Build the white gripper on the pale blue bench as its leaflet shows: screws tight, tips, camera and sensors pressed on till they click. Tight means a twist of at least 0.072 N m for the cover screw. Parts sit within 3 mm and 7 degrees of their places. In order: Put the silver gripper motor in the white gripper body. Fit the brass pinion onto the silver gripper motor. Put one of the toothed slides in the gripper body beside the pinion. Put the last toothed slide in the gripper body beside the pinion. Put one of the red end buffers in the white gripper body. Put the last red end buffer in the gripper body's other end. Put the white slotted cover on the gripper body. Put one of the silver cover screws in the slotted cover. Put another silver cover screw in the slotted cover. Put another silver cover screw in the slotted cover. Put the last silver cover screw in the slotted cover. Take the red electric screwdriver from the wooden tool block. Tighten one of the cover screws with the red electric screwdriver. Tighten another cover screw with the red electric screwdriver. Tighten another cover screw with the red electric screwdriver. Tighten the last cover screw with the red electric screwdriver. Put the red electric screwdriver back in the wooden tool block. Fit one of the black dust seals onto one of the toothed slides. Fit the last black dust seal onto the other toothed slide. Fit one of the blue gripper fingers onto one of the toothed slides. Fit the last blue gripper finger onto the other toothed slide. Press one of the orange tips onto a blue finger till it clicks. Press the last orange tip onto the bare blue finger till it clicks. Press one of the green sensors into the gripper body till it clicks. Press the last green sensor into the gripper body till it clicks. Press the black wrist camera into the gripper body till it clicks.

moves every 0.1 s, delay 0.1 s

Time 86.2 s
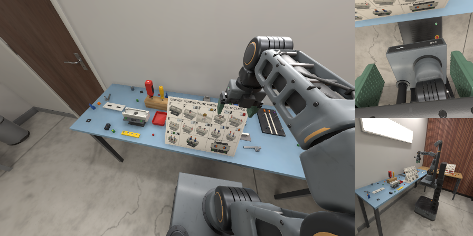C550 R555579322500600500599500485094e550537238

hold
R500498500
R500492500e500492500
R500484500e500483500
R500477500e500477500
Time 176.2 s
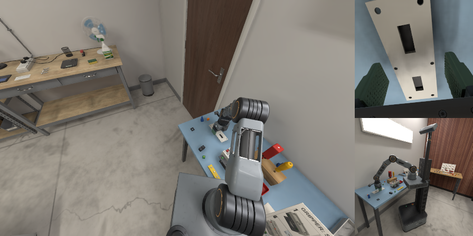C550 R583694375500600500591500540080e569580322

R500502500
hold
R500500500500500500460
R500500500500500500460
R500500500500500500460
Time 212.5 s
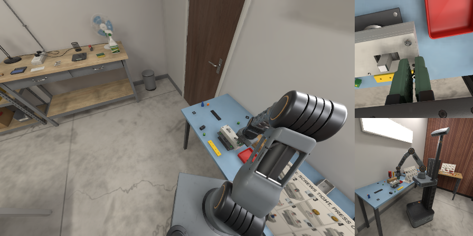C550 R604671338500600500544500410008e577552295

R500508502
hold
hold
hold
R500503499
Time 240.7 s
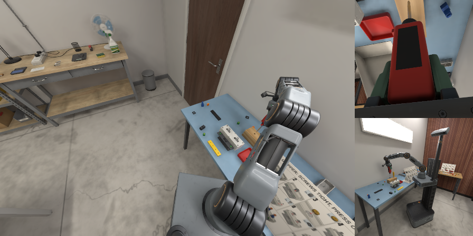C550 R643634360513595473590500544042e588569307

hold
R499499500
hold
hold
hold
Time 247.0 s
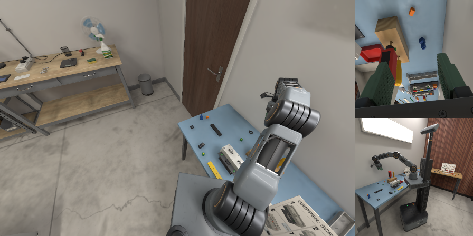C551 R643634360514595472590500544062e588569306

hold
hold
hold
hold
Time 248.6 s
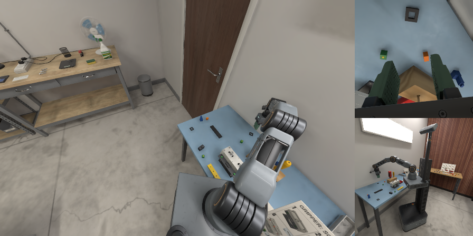C550 R645671367501599489599497483046e596587312

R502546507507519500500
R502534506505513500500
R501519503503507500500
hold
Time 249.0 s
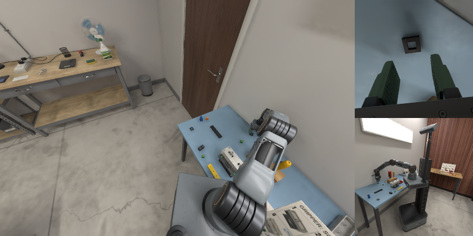C550 R646690369500600498590500457046e599598313

hold
hold
R502507504
R504513508
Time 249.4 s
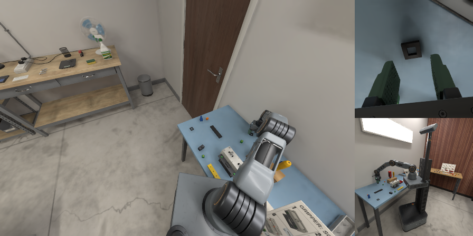C550 R646692370500600500589500454046e600599314

R504517509
R504513508
R502508504
hold
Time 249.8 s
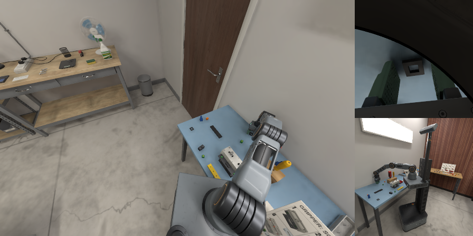C550 R648698373500600499589500455046e600609315

hold
R500499500500500499460
R501500500500500500460
R500500500500500500460
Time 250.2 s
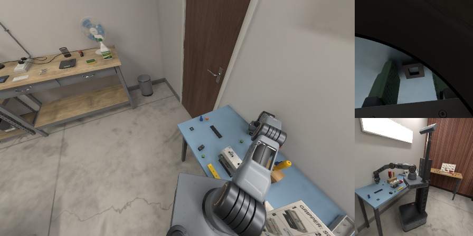C550 R648698373500600499589499455046e600610315

hold
R500499500501500500460
R500500500500500500466
R500500500500500500500
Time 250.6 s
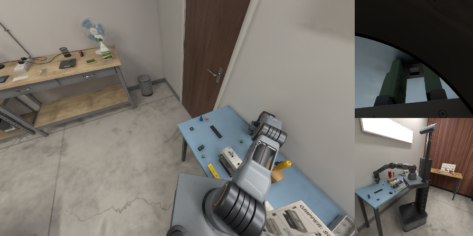C550 R648698373500600500589500455025e600610315

hold
hold
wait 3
R500486500
R499470499
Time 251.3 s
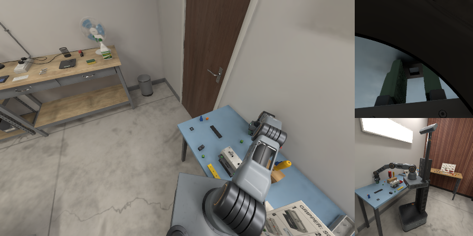C550 R648698373500600500589500455025e600610315

R494458497
R485458493
R470470487
R457485479
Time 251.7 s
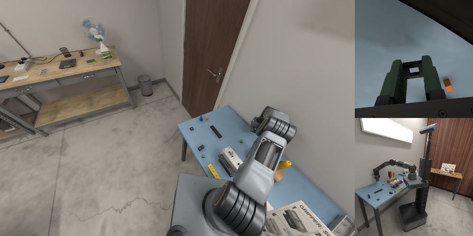C550 R645684372500600500589500455025e598594313

R452495474499501500500
R454497471500503500500
R459495466500506501500
R463491462500509501500
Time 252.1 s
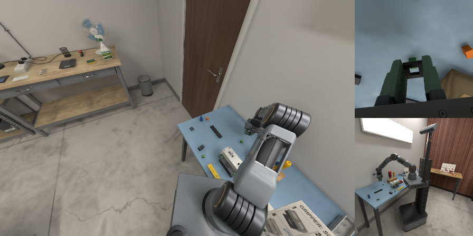C550 R627680362501600500588499453025e590574309

R470487459499512501500
R474485456499514500500
R478484454499515500500
R479483453500515501500
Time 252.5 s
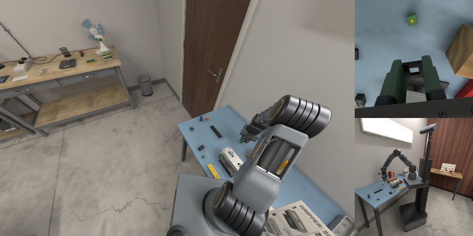C550 R614675345501600500580500440025e583560301

R479483453500516501500
R478483453499516500500
R478484453499516500500
R479484453500516500500
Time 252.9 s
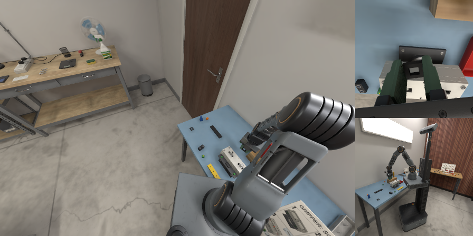C550 R605668326500600500565500424025e576548288

R480486454500515501500
R482490459499513501500
R489503475499509500500
R496515491
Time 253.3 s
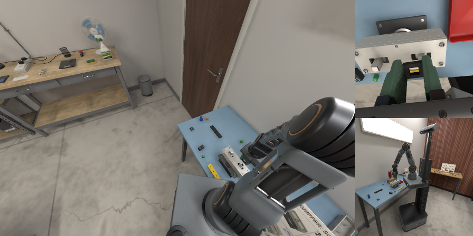C550 R596662307500600501547501412025e568540274

R500514499
R501506500
hold
hold
